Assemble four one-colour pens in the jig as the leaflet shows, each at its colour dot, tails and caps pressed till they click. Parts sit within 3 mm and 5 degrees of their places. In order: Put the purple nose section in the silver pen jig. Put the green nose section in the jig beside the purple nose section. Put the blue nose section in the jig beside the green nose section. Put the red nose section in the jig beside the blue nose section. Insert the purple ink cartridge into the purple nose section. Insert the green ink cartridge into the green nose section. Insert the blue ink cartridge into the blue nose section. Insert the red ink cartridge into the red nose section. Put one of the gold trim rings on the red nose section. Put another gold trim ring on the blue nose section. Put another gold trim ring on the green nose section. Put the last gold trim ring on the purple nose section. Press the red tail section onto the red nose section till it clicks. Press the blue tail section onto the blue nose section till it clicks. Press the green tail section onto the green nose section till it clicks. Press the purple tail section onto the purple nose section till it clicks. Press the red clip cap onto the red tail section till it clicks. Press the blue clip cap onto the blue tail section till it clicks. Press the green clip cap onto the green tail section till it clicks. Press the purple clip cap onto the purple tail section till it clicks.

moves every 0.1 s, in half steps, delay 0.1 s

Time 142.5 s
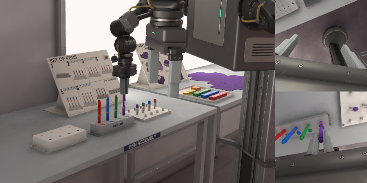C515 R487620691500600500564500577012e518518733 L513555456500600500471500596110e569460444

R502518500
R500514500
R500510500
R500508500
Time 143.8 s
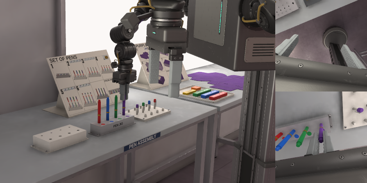C515 R487626691500600501564500577012e515521731 L513555456500600500471500596110e569460444

R500496500
R502480500
R502458500
R502434500
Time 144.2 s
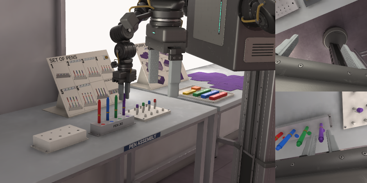C515 R487624691500600500564500577027e517519732 L513555457500600500471500596110e569460444

R507418508
R527436536e567474523 Le500500500
R548468570e593474526
R563494589e608474523
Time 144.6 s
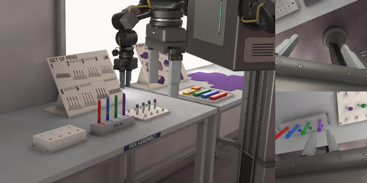C515 R489611694499600500564500577027e524515735 L513555456500600500471500596110e569460444

R566502594e609468517
R566504594e604470510
R566504592e598476503
R563504589
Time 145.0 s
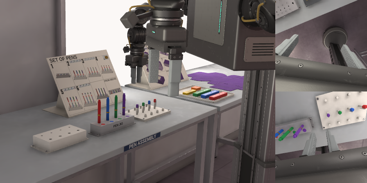C515 R502611712500600500564500577027e546510739 L513555457500600500471500596110e569459444

R564504592
R564502592
R564510592e559488492
R558532584e542506495
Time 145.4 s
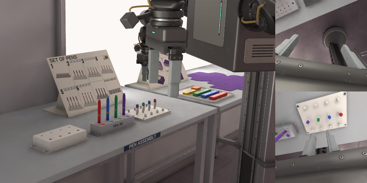C515 R516612732500600500564500577027e565504737 L513555456500600500471500596110e569460445

R546558569
R530584543
R512596519
R501596504e457554509
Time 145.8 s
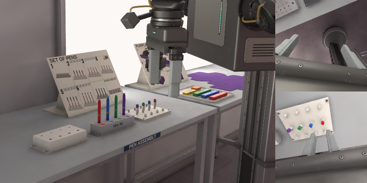C515 R524625744500600500564501577027e564511738 L513555457500600500471500596110e569460445

R500582502e460552504
R500562500e469538502
R502544498e475526501
R500522498e484512501
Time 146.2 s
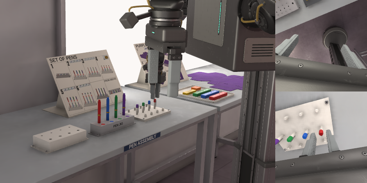C515 R524640745500600500564500577027e557519739 L513555457500600500471500596110e569459444

R500508500e498504500
hold
hold
hold
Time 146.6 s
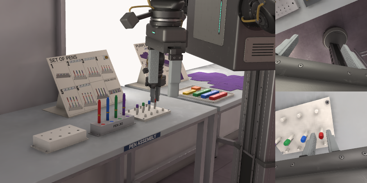C515 R524642745500600500564500577027e556519739 L513555456500600500471500596110e569460444

R500500500500500500474
hold
hold
hold
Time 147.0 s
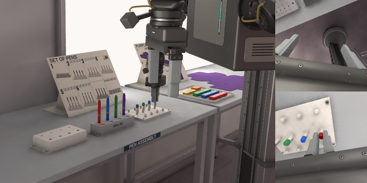C515 R524642745500600500564500577012e556519739 L513555457500600500471500596110e569460444

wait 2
R500490500
R500472500
R502444500
R502418498e542454497 Le500500500
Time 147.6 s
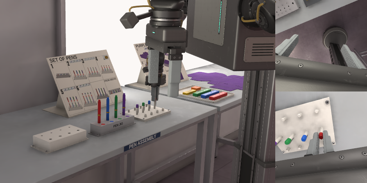C515 R524639745499600500564500577012e559516739 L513555457500600500471500596110e569460444

R496400491e544448493
R486396479e539450492
R470412459e515462495
R450440436e485480501
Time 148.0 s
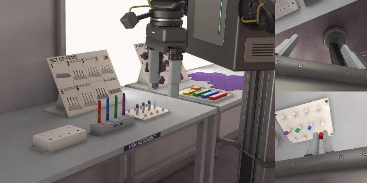C515 R523620742499600501564500577012e567506737 L513555457500600500471500596110e569460445

R436466419e454498506
R430482409e439512507
R428488407e427518507
R432490408e419522505
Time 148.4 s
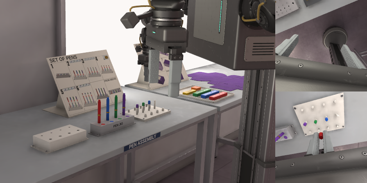C515 R510613726500600500564500577012e556507738 L513555457500600500471500596110e569460445

R432488408e412520501
R432490408e405528496
R432490408
R431488410
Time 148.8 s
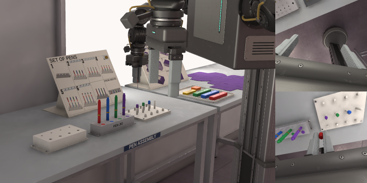C515 R497611708499600500564500577012e538512738 L513555457500600500471500596110e569460444

R431490410
R432490408
R432488408
R433488410
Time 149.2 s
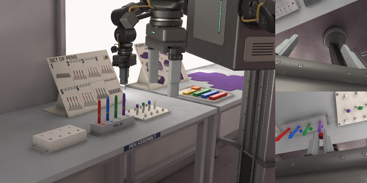C515 R485609692500600500564500577012e521516734 L513555457500600500471500596110e569459444

R431488410
R434490408
R435494410e398500431
R440502418e405478428
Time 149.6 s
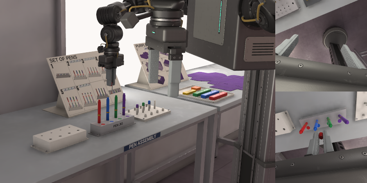C515 R470606671500600500564500577012e494520719 L513555457500600500471500596110e569459444

R452512439e431480442
R476526468e462498465
R495528493
R503516503
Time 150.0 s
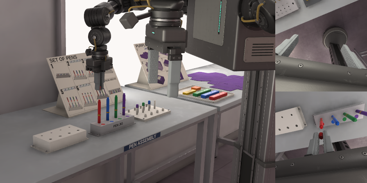C515 R462610660500600501564499577012e485518711 L513555456500600500471500596110e569460445

R503504505
hold
hold
R500508498
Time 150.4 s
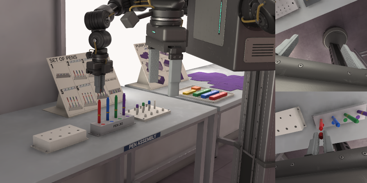C515 R462611661500600500564500577012e485518712 L513555457500600500471500596110e569460445

R500518498
R502522500
R500522500
R502522502
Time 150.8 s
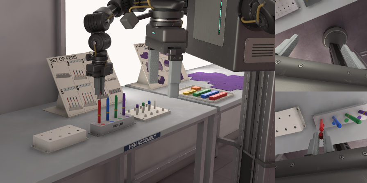C515 R462614661500600500564500577012e484520711 L513555456500600500471500596110e569460445

R500520502
R498514500
R500510498
R500510500
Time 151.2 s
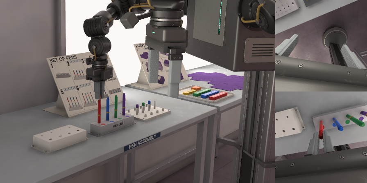C515 R462618661500600500564500577012e484522710 L513555457500600500471500596110e569460445

R500510500
R500512500
R500514500
hold
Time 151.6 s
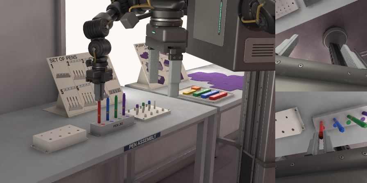C515 R462620661500600500564500577012e484523710 L513555457500600500471500596110e569460445

R500508500
hold
hold
R500504502500500498515
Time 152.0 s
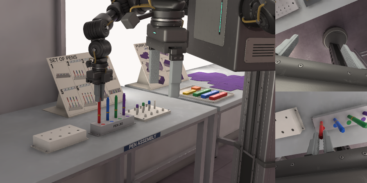C515 R462620661499600500564500577012e484523710 L513555456500600500471500596110e569460445

R500498502
R500480500
R502454500
R510430510
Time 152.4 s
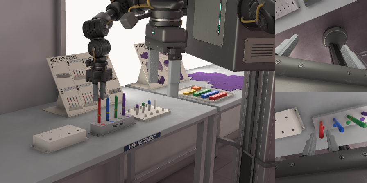C515 R462616661500600500564499577027e484521710 L512555457500600500471500596110e569460445

R521420527e533452536
R540442554e560460554
R559476578e584482567
R571498597
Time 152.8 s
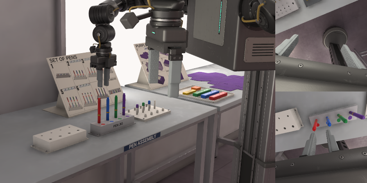C515 R469605670500600500564500577027e495515720 L513555456500600500471500596110e569460444

R571502599
R571502597
R572500593
R572500593500502500500
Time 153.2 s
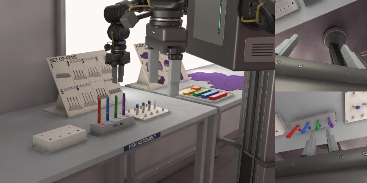C515 R483605690500600500564500577027e519517733 L513555457500600500471500596110e569460444

R572500593e631496536
R572500595e624480525
R569500597e612458514 Le498496502
R569500597e607452507
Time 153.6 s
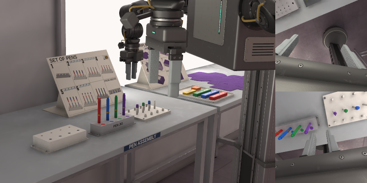C515 R497605709500600500564500577027e545513739 L513555457500600500471500596110e569459444

R569500597
R570506595
R567520590
R557552576e550506494
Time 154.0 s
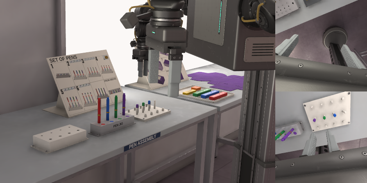C515 R511607728500600500564500577027e563507738 L513555456500600500471500596110e569459445

R541582556e516526499
R520604531e483540504
R505610513e458542505 Le500500498
R500606502e448544505 Le501504496
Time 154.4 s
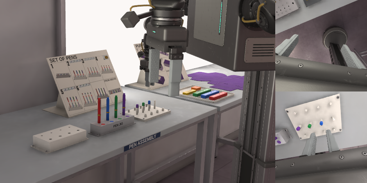C515 R517627736500600500564500577027e561514738 L513555457500600500471500596110e569460445

R500588498e451538502
R502568498e457528501
R500548500e467524499
R500524500
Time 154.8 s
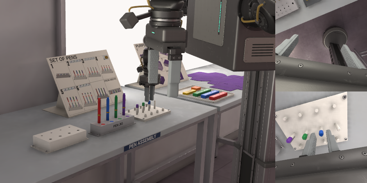C515 R517640736500600500564500577027e553519739 L513555457500600500471500596110e569460444

hold
R502500498
R502500498
hold
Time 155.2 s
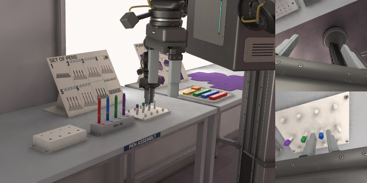C515 R517642736500600500564500577027e551521739 L513555457500600500471500596110e569460444

R500500500
R500500500500498500474
hold
hold
hold
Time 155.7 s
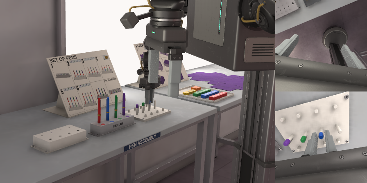C515 R517642736500600500564500577013e551521739 L513555457500600500471500596110e569460444

hold
hold
R500490500
R500472500
R500446500
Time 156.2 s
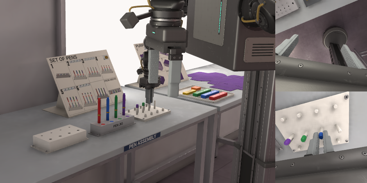C515 R517640736500600500564500577012e553520739 L513555457500600500471500596110e569460444

R500420500
R495402493e550462496 Le500500500
R488396481e540464494
R472410461e511472498
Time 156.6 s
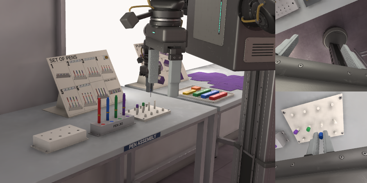C515 R516622734500600500564500577012e562512738 L513555457500600500471500596110e569460444

R454438439e477488501
R440462420
R433480410
R430482407
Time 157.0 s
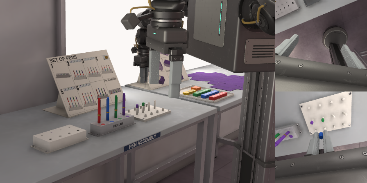C515 R507613722500600500564500577012e558511739 L513555456500600500471500596110e569461445

R434488408
R434486406
R436486408
R434486408
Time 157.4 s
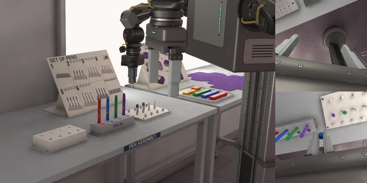C515 R493610702500600500564500577012e534515737 L513555457500600500471500596110e569460445

R432486408
R434486408e385514463
R436486408e387508455
R437490413e394504449
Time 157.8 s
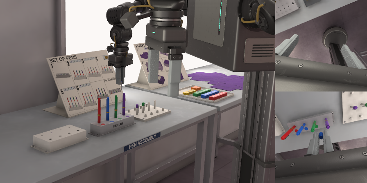C515 R479607683500600500564500577012e511518730 L513555457500600500471500596110e569460444

R442498420
R458512440
R478526469
R495528493
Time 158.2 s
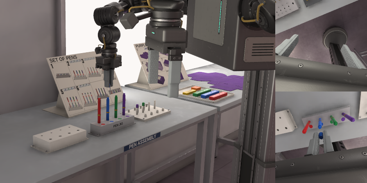C515 R470609671500600501564499577012e496520721 L513555456500600500471500596110e569460444

R502518502
hold
hold
hold
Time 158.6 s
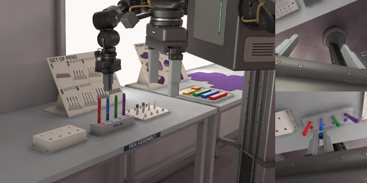C515 R470611671500600500564500577012e496521721 L513555457500600500471500596110e569460444

R500508498
R502516498498502500500
R502522500
R502522502
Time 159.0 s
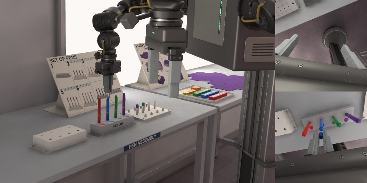C515 R470614671500600499564500577012e496522720 L513555456500600500471500596110e569460444

R500520502
R500518500
R498514500
R500512500
